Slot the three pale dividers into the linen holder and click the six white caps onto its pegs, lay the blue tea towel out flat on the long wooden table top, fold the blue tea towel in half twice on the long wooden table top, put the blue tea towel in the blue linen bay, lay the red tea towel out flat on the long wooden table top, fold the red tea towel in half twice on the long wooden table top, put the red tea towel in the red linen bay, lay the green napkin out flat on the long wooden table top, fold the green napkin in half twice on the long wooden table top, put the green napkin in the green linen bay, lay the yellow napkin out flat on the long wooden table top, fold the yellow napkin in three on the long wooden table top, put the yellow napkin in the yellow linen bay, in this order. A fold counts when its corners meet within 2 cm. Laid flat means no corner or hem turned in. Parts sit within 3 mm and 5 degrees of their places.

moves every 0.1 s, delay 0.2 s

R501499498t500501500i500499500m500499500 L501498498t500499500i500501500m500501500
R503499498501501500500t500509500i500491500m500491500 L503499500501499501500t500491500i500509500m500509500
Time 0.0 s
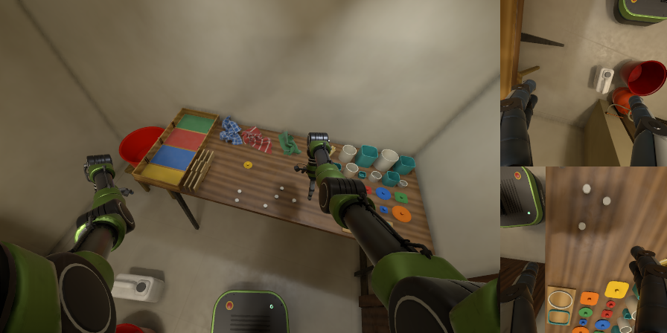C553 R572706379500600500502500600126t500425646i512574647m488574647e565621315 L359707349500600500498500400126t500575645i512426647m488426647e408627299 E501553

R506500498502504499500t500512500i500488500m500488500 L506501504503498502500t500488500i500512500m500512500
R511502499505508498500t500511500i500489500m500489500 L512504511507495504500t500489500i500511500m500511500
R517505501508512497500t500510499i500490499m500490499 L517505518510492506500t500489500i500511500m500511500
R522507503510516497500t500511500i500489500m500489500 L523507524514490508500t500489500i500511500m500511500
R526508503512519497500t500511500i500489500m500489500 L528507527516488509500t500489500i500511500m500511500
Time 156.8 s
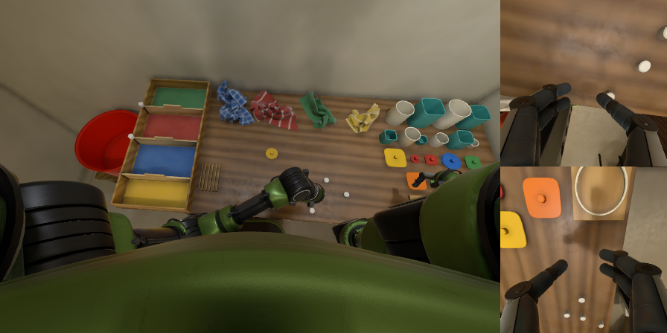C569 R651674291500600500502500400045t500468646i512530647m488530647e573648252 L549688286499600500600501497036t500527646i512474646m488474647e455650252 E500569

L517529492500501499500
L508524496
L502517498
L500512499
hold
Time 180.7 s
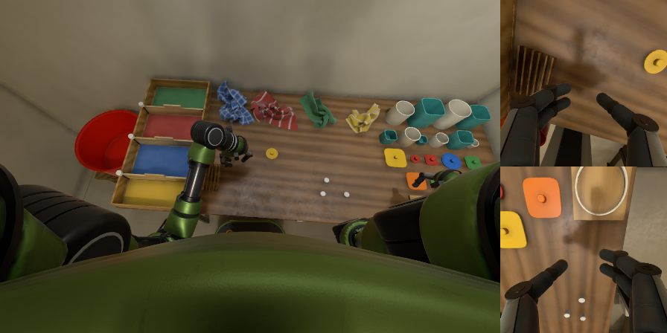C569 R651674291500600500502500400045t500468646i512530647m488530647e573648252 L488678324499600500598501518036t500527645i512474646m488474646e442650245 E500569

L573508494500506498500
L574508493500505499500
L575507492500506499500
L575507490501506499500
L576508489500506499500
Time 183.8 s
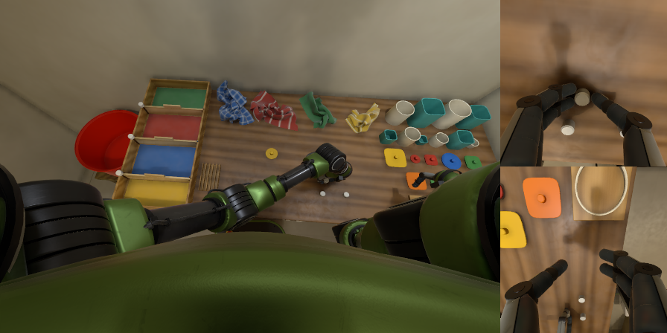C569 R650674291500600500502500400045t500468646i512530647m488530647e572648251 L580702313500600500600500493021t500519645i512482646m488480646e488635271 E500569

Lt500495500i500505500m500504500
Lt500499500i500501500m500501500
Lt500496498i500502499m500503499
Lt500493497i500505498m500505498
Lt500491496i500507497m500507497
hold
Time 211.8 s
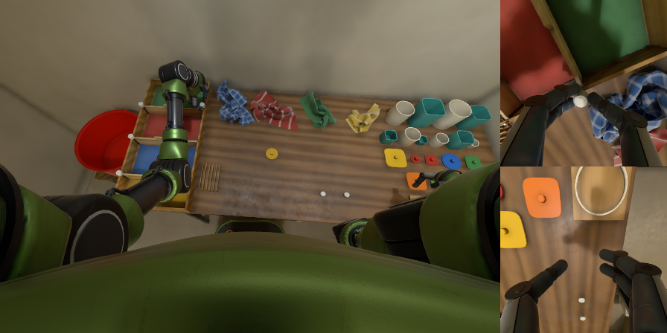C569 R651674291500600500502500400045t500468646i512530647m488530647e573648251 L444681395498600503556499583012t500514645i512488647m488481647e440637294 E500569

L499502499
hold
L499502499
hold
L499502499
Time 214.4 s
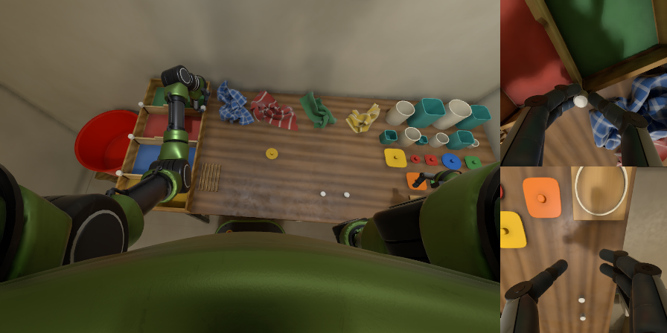C569 R651674290500600500502500400045t500468646i512530647m488530647e573648251 L444686395498600502556500583012t500514645i512488647m488481647e440637294 E500569

Lt500501500i500498500m500498500
Lt500503500i500497500m500497500
Lt500504500i500496500m500496500
Lt500508500i500490500m500494500
Lm500497499
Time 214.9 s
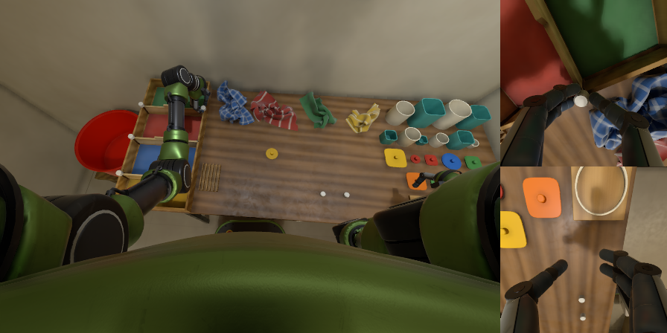C569 R651674291500600500502500400045t500468646i512530647m488530647e573648251 L444686395498600502556500583017t500517645i512486647m488479647e440637294 E500569

Lm500500499
hold
Lm500501500
Li500500499
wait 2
L500498498
L500495497500500499500
L500492496
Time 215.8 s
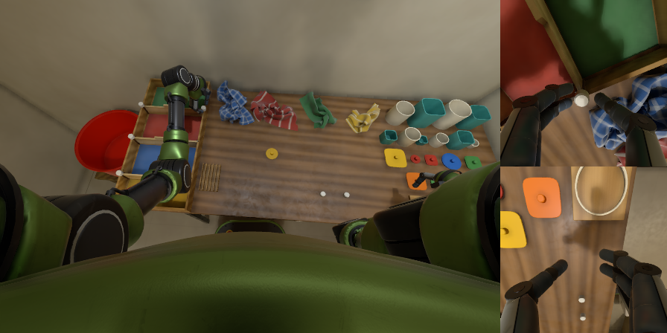C569 R651674291500600500502500400045t500468646i512530647m488530647e573648251 L444686395498600502556500583030t500524645i512477646m488477646e440637294 E500569

L500490495499500498500
L500489495
L500490496499500498500
hold
hold
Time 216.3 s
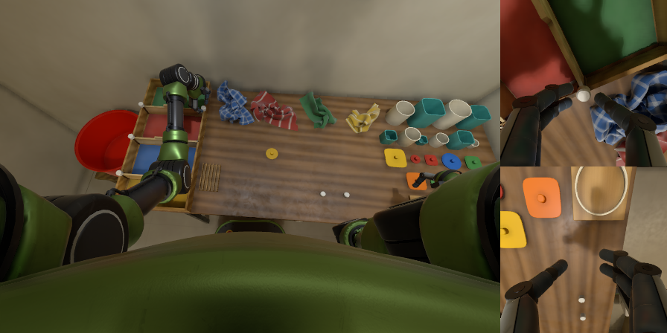C569 R651674291500600500502500400045t500468646i512530647m488530647e573648251 L445684394499600501556499583030t500524645i512477646m488477646e440638293 E500569

hold
hold
Lt500497500i500503500m500504500
Lt500496500i500504500
Lt500496500i500504500m500504500
Lt500496500i500504500m500504500
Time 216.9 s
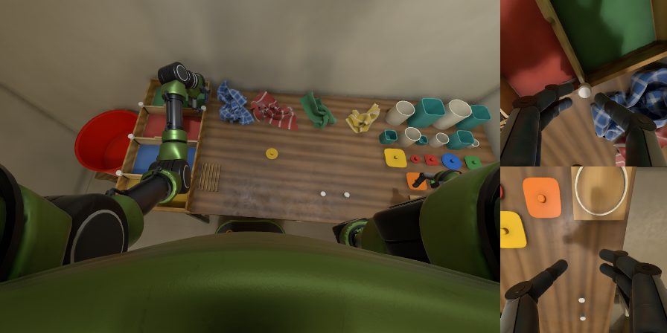C569 R651674291500600500502500400045t500468646i512530647m488530647e573648251 L445682394500600500556499583029t500523645i512478646m488477646e440638293 E500569

Lt500496500i500504500m500504500
Lt500496500i500504500m500504500
Lt500496500i500504500m500504500
Lt500496500i500504500m500504500
Lt500496500i500504500m500504500
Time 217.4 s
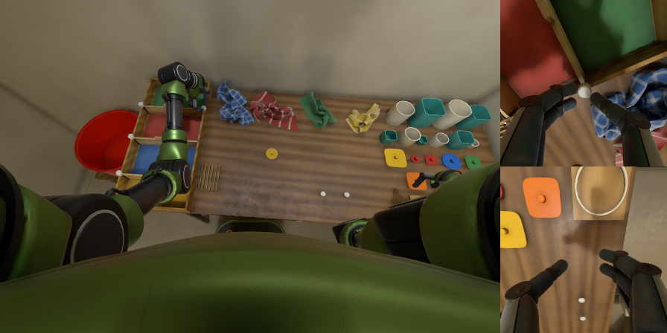C569 R651674291500600500502500400045t500468646i512530647m488530647e573648251 L445682394500600500556499583016t500517645i512484646m488484646e440638293 E500569

Lt500496500i500504500m500504500
Lt500496500i500504500m500505500
Lt500496500i500504500m500505500
Lt500496500i500504500m500505500
Lt500496500i500505500m500505500
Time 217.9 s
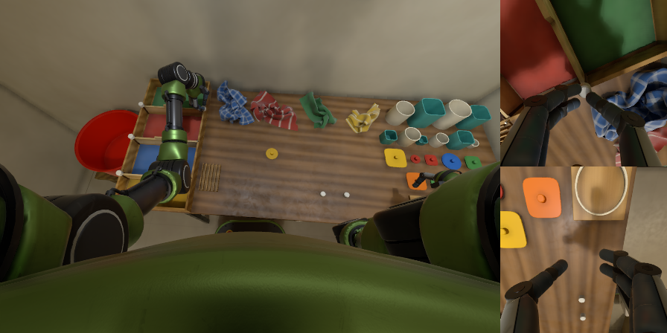C569 R651674291500600500502500400045t500468646i512530647m488530647e573648251 L445682394500600501556499583005t500511645i512489646m488489646e440638293 E500569

Lt500498500i500502500m500501500
Lt500494498i500504498m500505498
Lt500486493i500511495m500511495
Lt500479487i500517491m500517491
Lt500480487i500517491m500517491
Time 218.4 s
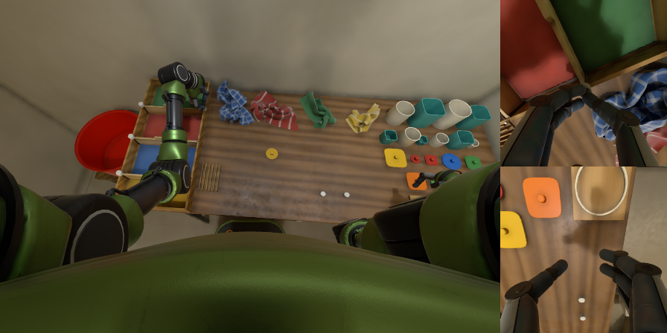C569 R651674291500600500502500400045t500468646i512530647m488530647e573648251 L445682394500600500556499583000t500506645i512494646m488495646e440638293 E500569

hold
Lt500483490
Lt500483490i500514493
L499500499
L499502499
L499504499
L499506499
L499507499
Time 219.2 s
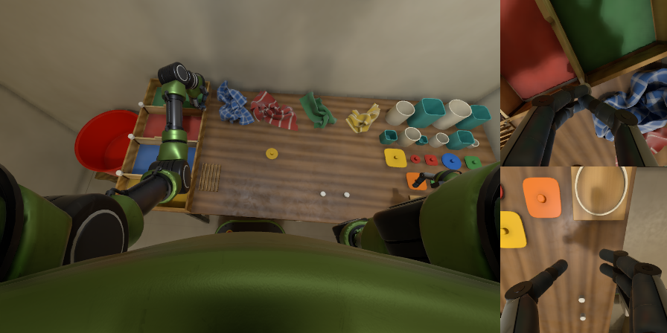C569 R651674291500600500502500400045t500468646i512530647m488530647e573648251 L445683394500600501556499583000t500501642i512498644m488498645e440638293 E500569

L499508499
L499509499
L499511499
L499511499
L500512500
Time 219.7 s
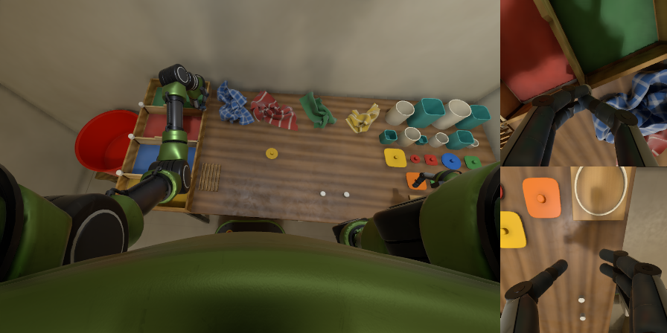C569 R651674291500600500502500400045t500468646i512530647m488530647e573648252 L444684394500600501556499583000t500501642i512499644m488499644e440638294 E500569

hold
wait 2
L500509500
L500507500
L500502499
L500498499
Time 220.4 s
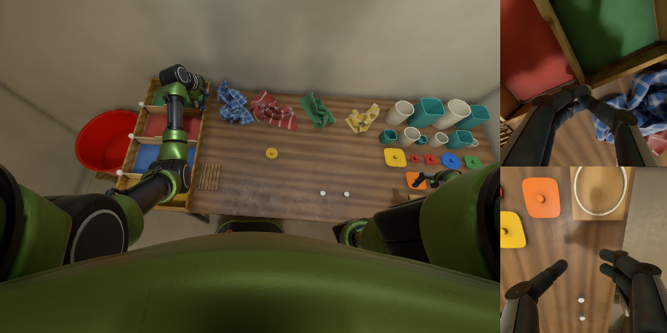C569 R651674291500600500502500400045t500468646i512530647m488530647e573648253 L444684395500600501556499583000t500501642i512499644m488499644e440638295 E500569

L500495499
L500493499i500514493
hold
hold
L499497498
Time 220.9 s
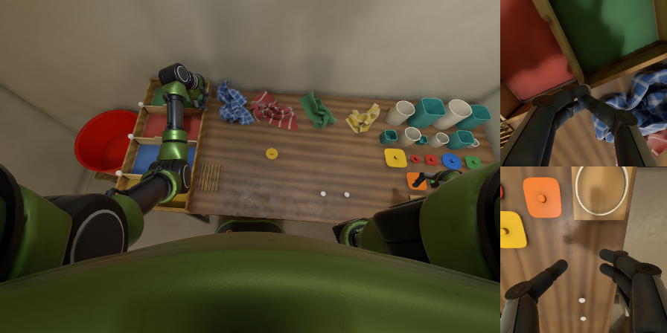C569 R651674291500600500502500400045t500468646i512530647m488530647e573648251 L445683394500600500556499583000t500501642i512498644m488498644e440638293 E500569

hold
hold
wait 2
Lt500484490
Lt500493495i500506496m500506496
Lt500510501i500491500m500491500
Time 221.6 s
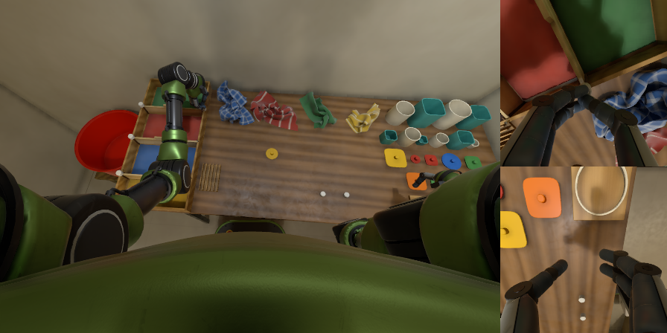C569 R651674290500600500502500400045t500468646i512530647m488530647e573648251 L445682394500600500556499583000t500501642i512498644m488498644e440638293 E500569

Lt500522503i500485501m500485501
Li500484502m500484502
Lt500515503i500485503m500485503
Li500491501m500490501
hold
hold
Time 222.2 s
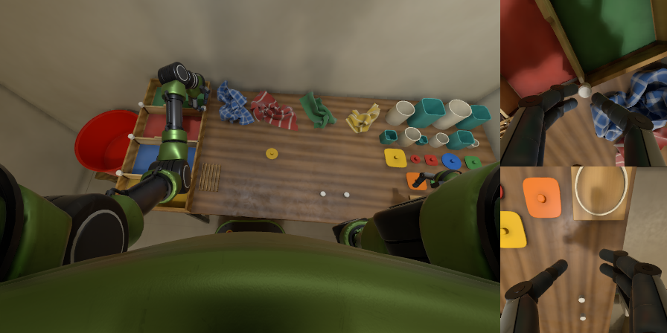C569 R651674291500600500502500400045t500468646i512530647m488530647e573648251 L445682394500600500556499583022t500521645i512482646m488483646e440638293 E500569

Lm500499500
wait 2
L499501499
L500504500
L500507500
L501509500
L500509500
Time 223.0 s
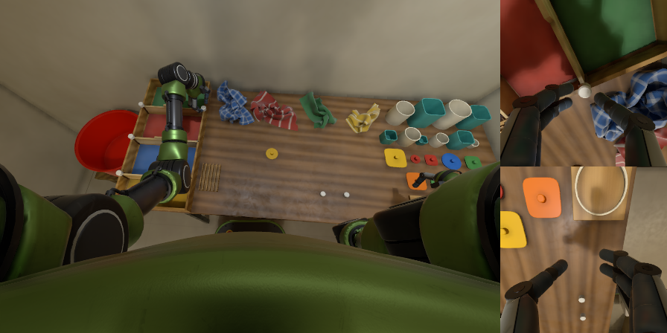C569 R651674291500600500502500400045t500468646i512530647m488530647e573648251 L445683394500600501556499583029t500523646i512478646m488477646e440638293 E500569

L500508500
hold
hold
hold
hold
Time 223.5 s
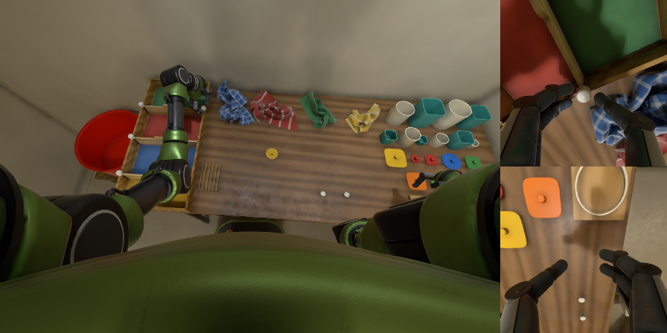C569 R651674291500600500502500400045t500468646i512530647m488530647e573648251 L445686394500600500556499583029t500523646i512478646m488477646e440638293 E500569

Lt500495500i500503500m500503500
Li500504500m500504500
Lt500495500m500504500
Lt500495500i500504500m500504500
Lt500494500i500504500m500504500
Lt500500499i500504500m500504500
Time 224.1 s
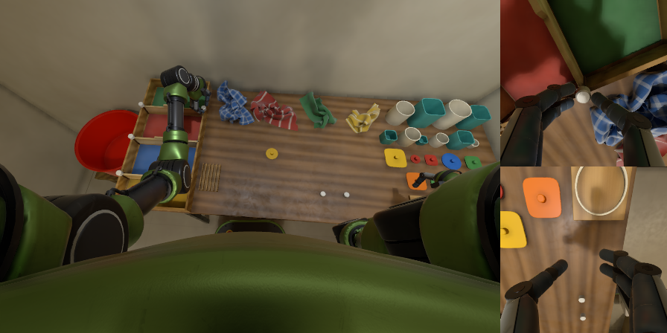C569 R651674291500600500502500400045t500468646i512530647m488530647e573648251 L445686394500600501556499583022t500519646i512481646m488480646e440638293 E500569

Lt500501499i500504500m500504500
Li500504500m500504500
Li500499500m500504500
Lm500504500
Lm500505500
Lt500498500i500501500m500501500
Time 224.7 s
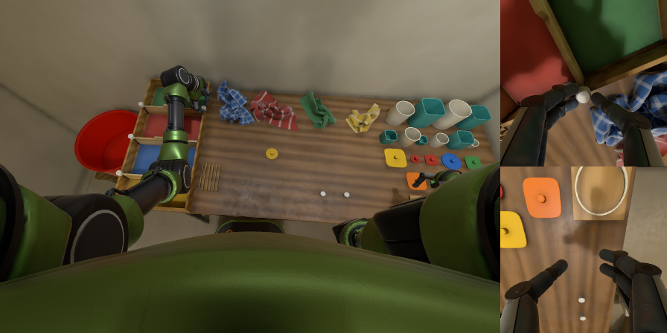C569 R651674290500600500502500400045t500468646i512530647m488530647e573648251 L445686394500600500556499583016t500519645i512485647m488487646e440638293 E500569

Lt500498499i500503499
Lt500497499i500503500
Lm500502499
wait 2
L499498499
L499497499
L499495499
hold
L500495499
Lt500499500i500502499
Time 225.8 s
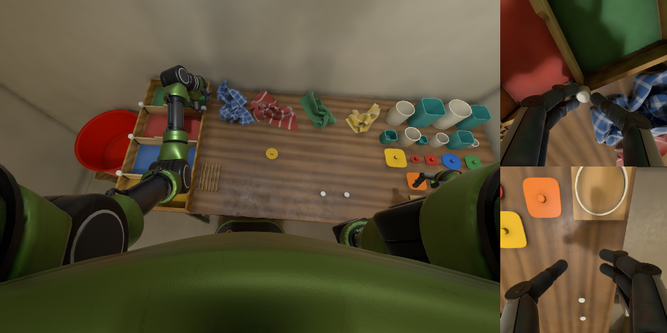C569 R651674291500600500502500400045t500468646i512530647m488530647e573648251 L445686394500600500556499583015t500518645i512485647m488487647e440638293 E500569

Lt500499500
hold
Lt500499500
Lt500497501i500504501m500504501
Lt500497501
Lt500496500m500505500
Lt500500499i500500499m500500499
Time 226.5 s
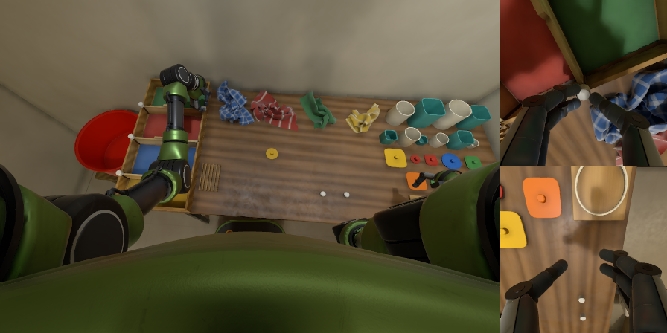C569 R651674291500600500502500400045t500468646i512530647m488530647e573648251 L445685394500600500556499583010t500516645i512488646m488490646e440638293 E500569

L499496499t500500499m500499499
L499491499t500501500i500499500m500498500
L501483497500501500500t500503500i500497500m500497500
L505477494500502500500t500505500i500494500m500493500
L515478486500505500500t500513500i500487500m500484500
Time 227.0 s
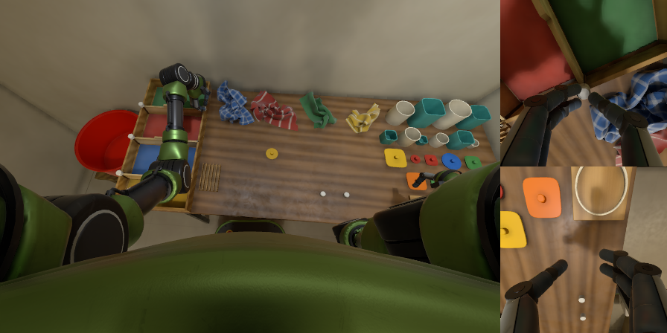C569 R651674291500600500502500400045t500468646i512530647m488530647e573648251 L445683394500600501556499583009t500515645i512488647m488490647e440638293 E500569

L527483477500509500500t500510500i500488500
L540490467500513500500
L550495459500517500500
L555498455500519500500
L556499453499520500500
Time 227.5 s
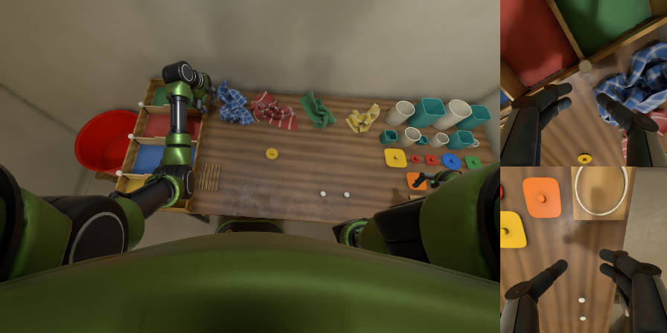C569 R651674290500600500502500400045t500468646i512530647m488530647e573648251 L454677387500600501564499577035t500527645i512475647m488475647e442640290 E500569

L558500452499520500500
L558501451499520500500
L559501451500520499500
L559500451500520499500
L559500452500519499500
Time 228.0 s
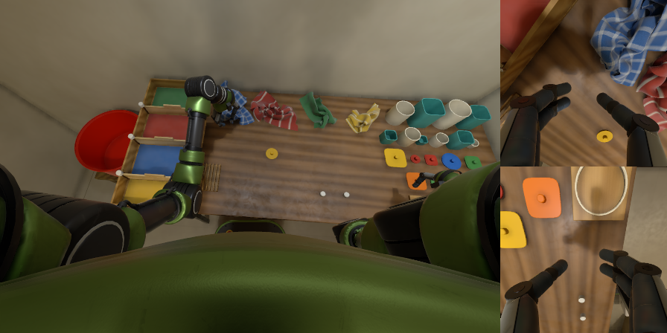C569 R651674291500600500502500400045t500468646i512530647m488530647e573648251 L476677370499600501582500558036t500527645i512474647m488474647e448645278 E500569

L560501452499518500500
L561503453499516500500
L562505454499514500500
L561507454500513499500
L559508454500512499500
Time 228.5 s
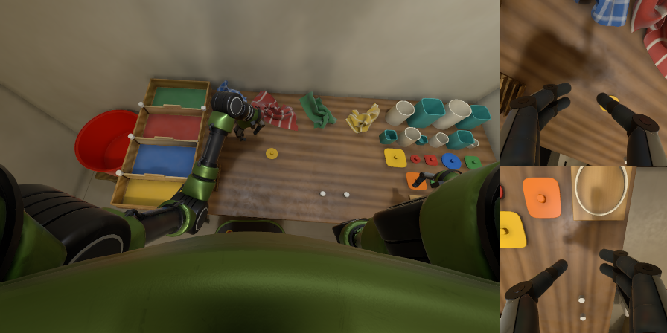C569 R651674291500600500502500400045t500468646i512530647m488530647e573648251 L500677352499600501593500536036t500527645i512474647m488474647e452647269 E500569

L558508453500511499500
L559508453500510499500
L559509452499510499500
L559510452499510499500
L559509453500511499500
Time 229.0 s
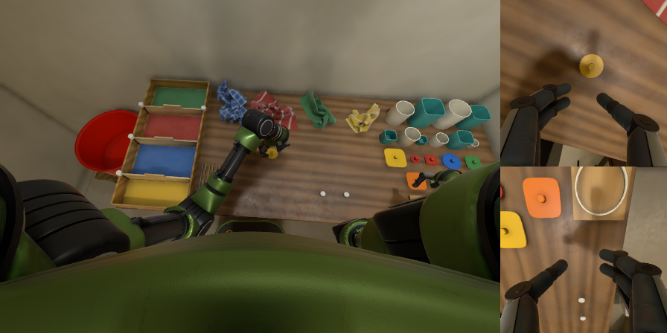C569 R651674291500600500502500400045t500468646i512530647m488530647e573648251 L523681334500600501598500521036t500527645i512474647m488474647e456648264 E500569

L559509453500511499500
L560509454500511499500
L560510454500510499500
L560510455500510499500
L560510456500510499500
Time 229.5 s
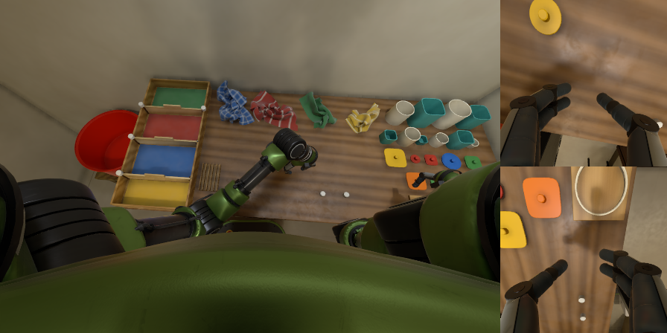C569 R651674291500600500502500400045t500468646i512530647m488530647e573648252 L547685317500600501600500507036t500527645i512474647m488474647e462647262 E500569

L556515459500509500500
L550521463500508500500
L538527471
L526530480500503499500
L514529488
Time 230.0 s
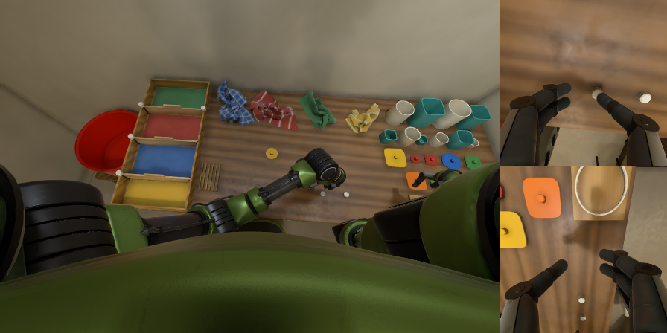C569 R650674291500600500502500400045t500468646i512530647m488530647e573648252 L569691301499600501600501495036t500527645i512474647m488474647e474644263 E500569

L507524494
L502518497
L500512498
hold
hold
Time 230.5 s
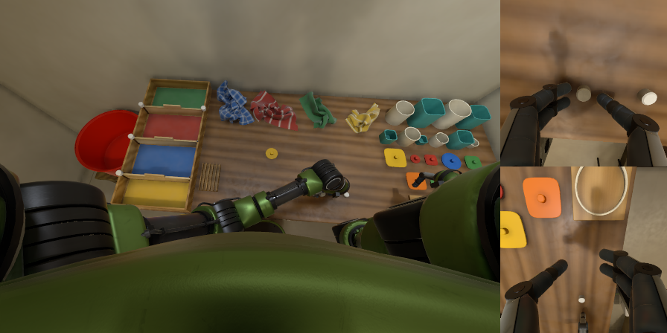C569 R650674291500600500502500400045t500468646i512530647m488530647e572648252 L574701297500600501600500493036t500527645i512474647m488474647e478642262 E500569

hold
hold
Lt500496500i500504500m500505500
Lt500495500i500505500m500506500
Li500505500
Lt500495500i500505500m500506500
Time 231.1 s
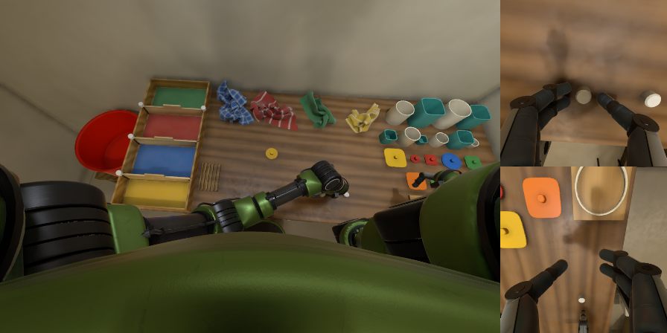C569 R650674291500600500502500400045t500468646i512530647m488530647e572648252 L574702297500600501600500493035t500527645i512475647m488475647e478642262 E500569

Lt500495500i500505500m500506500
Lt500495500i500505500m500506500
Lt500495500i500505500m500506500
Lt500495500i500505500m500506500
Lt500501500i500501500m500506500
